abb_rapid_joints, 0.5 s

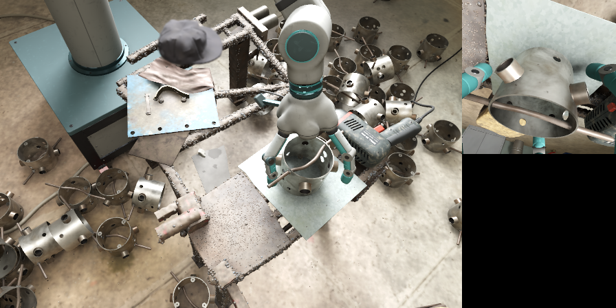R joints -19 93 9 30 -20 30 -43, 815 152 505, 38 -5 -93, 21 98 3, 153, tips 0 -86 179, 75 43 179, -75 43 179. Camera 966 -209 1121, -38 34 -86, 62 78 4
MoveAbsJ [-18.9,92.7,9.0,30.1,-20.5,29.7,-42.5], vmax, fine, tool0;
g_MoveTo 152.9;
Set_thumb [0.0,-86.3,179.0];
Set_index [74.7,43.0,178.7];
Set_middle [-74.9,42.9,179.3];

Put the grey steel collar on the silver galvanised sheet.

MoveAbsJ [-19.0,85.4,13.7,35.3,-22.3,27.4,-40.4], vmax, fine, tool0;
g_MoveTo 153.7;
Set_thumb [0.0,-86.5,178.9];
Set_index [74.6,43.2,178.4];
Set_middle [-75.3,43.2,179.3];
